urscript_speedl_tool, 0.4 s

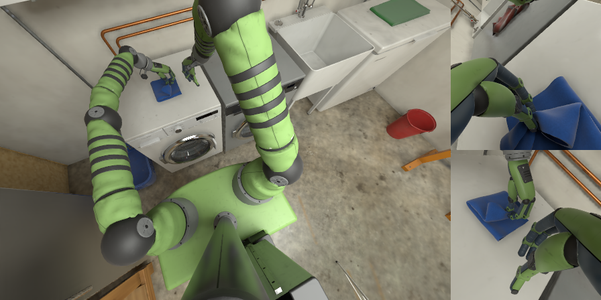R -169 624 641, 0 100 0, -75 0 66, 38, tips 15 14 146, 23 67 144, 6 67 143. L -351 714 718, -5 99 14, -92 1 -40, 4, tips 14 -31 146, 22 -50 143, 6 -49 143. Camera 762, 0 93 36, 100 0 0

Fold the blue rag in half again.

speedl(in_tool([0.000, 0.000, 0.000, 0.00, 0.00, 0.00]), a=5) # right
rq_move(173) # right
set_thumb([0.000, 0.000, 0.000]) # right
set_index([0.000, 0.000, 0.000]) # right
set_middle([0.000, 0.000, 0.000]) # right
speedl(in_tool([0.001, -0.001, 0.001, 0.00, 0.00, 0.00]), a=5) # left
rq_move(230) # left
set_thumb([-0.001, 0.051, 0.003]) # left
set_index([0.003, -0.035, 0.008]) # left
set_middle([0.001, -0.033, 0.006]) # left
